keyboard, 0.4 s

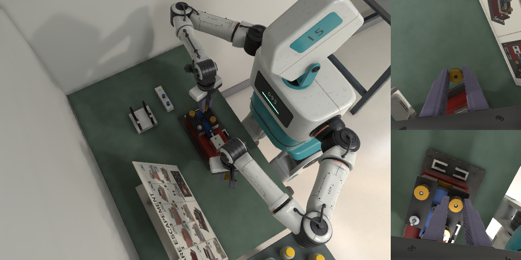R 27 1170 655, 0 100 0, 75 0 66, 25. L 100 1141 345, 0 100 0, -99 0 -15, 25. Base. Camera 2118, -1 91 42, 100 1 0

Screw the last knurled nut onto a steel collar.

R> e1 z15 L> x25
